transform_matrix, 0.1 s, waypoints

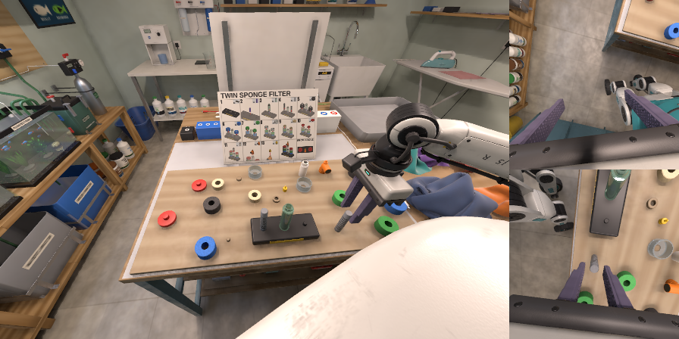R 244 -392 968, 0 0 -100, 92 -39 0, 38. L 231 335 1129, 0 0 -100, 0 -100 0, 128. Base. Head -29 44. Camera 142 -39 1376, 63 -34 -70, -48 -88 0
right matrix: 0.392 0.920 -0.004 0.244 0.920 -0.392 -0.002 -0.392 -0.004 -0.002 -1.000 0.968; gripper: 0.038
left matrix: 1.000 -0.001 0.000 0.231 -0.001 -1.000 0.000 0.335 0.000 0.000 -1.000 1.129; gripper: 0.128
base: 0.000 0.000 0.000
head: -0.501 0.769

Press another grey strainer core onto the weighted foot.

right matrix: 0.392 0.920 0.003 0.244 0.920 -0.392 0.004 -0.392 0.005 0.001 -1.000 0.933
left matrix: 1.000 -0.001 0.000 0.230 -0.001 -1.000 0.000 0.336 0.000 0.000 -1.000 1.129
base: 0.000 0.000 0.001
head: -0.496 0.769
